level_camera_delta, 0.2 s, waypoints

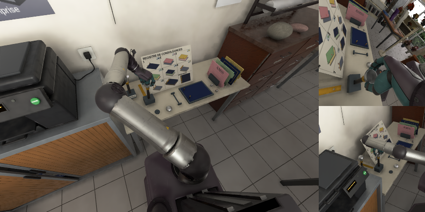R -81 578 580, 0 100 1, 99 0 -16, 39, tips 16 19 124, 23 72 125, 7 73 125, -10 43 56, -22 42 51. Camera 776, 0 82 57, 100 0 0

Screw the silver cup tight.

R501500500500527501485t502523494i498488497m500488496r500499500l500500500
